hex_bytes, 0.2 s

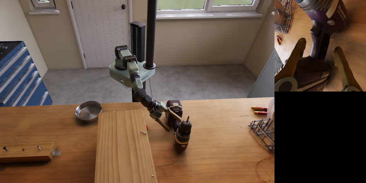R 175 672 523, 74 57 -35, -64 75 -14, 66. Camera 1646, -1 66 76, 100 1 0

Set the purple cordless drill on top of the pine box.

7D57F88E47F17FD7FD570
